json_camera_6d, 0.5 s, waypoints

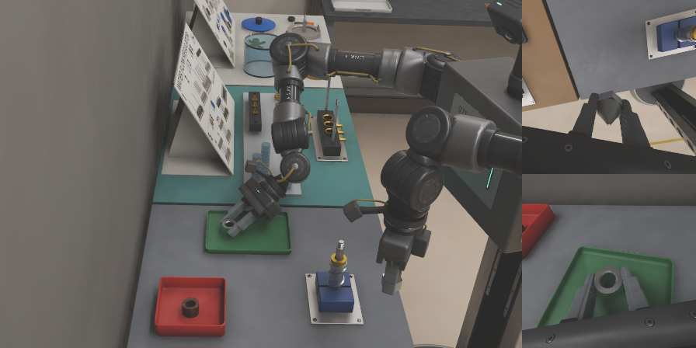R -75 124 1629, -75 66 1, -45 -52 73, 34. L 224 181 1174, -4 83 56, 41 -49 77, 30. Camera 1900, 5 -83 -56
{"right": {"position": [-0.075, 0.124, 1.629], "rotation": [-0.486, -0.543, -0.685, -0.448, -0.518, 0.729], "gripper": 0.034}, "left": {"position": [0.224, 0.181, 1.174], "rotation": [-0.912, -0.258, 0.319, 0.408, -0.495, 0.767], "gripper": 0.030}}

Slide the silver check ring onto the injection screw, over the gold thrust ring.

{"right": {"position": [-0.045, 0.089, 1.575], "rotation": [-0.433, -0.491, -0.756, -0.598, -0.470, 0.649], "gripper": 0.024}, "left": {"position": [0.224, 0.181, 1.174], "rotation": [-0.912, -0.259, 0.319, 0.409, -0.494, 0.767], "gripper": 0.000}}
